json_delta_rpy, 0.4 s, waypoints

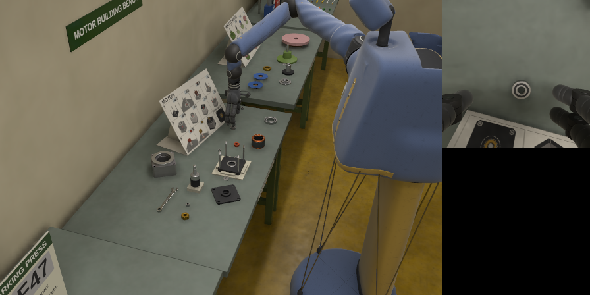R 642 -438 68, -1 -3 -100, 18 98 -3, 97, tips 0 -65 177, 15 55 178, -15 55 178. Base. Camera 416 1676 1319, 11 -82 -56, -99 -14 0

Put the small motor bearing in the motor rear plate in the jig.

{"arm": {"position": {"x": 5.7, "y": 5.0, "z": -38.7}, "rotation": {"roll": -0.3, "pitch": -0.6, "yaw": 0.1}, "grip": 0.41, "thumb": {"thumb_x": 0.0, "thumb_y": 15.7, "thumb_z": 0.0}, "index": {"index_x": 0.0, "index_y": -21.3, "index_z": -18.0}, "middle": {"middle_x": 0.0, "middle_y": -21.3, "middle_z": -18.0}}, "base": {"forward": -0.3, "left": -0.4, "turn_left": 0.0}}
